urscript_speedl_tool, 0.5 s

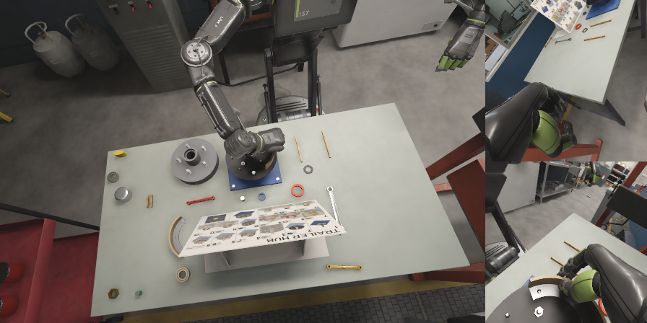R 13 792 420, -1 96 27, 96 -7 28, 0, tips 15 40 123, 24 52 126, 6 54 125, -10 43 56, -22 42 51. L 614 745 657, 1 100 0, 54 0 84, 8, tips 18 -31 106, 18 -63 108, 7 -43 74, -10 -40 66, -22 -39 60. Base. Camera 1761, -10 91 40, 99 11 0

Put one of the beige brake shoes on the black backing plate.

speedl(in_tool([-0.002, -0.001, 0.008, 0.00, 0.00, 0.00]), a=5) # right
rq_move(255) # right
set_thumb([0.003, -0.001, 0.002]) # right
set_index([-0.001, -0.003, -0.002]) # right
set_middle([0.000, 0.000, 0.000]) # right
set_ring([0.000, 0.000, 0.000]) # right
set_little([0.000, 0.000, 0.000]) # right
speedl(in_tool([-0.001, 0.000, 0.000, 0.00, 0.00, 0.00]), a=5) # left
rq_move(235) # left
set_thumb([0.000, 0.000, 0.000]) # left
set_index([0.000, 0.000, 0.000]) # left
set_middle([0.000, 0.000, 0.000]) # left
set_ring([0.000, 0.000, 0.000]) # left
set_little([0.000, 0.000, 0.000]) # left
set_base([0.000, 0.000, 0.000])
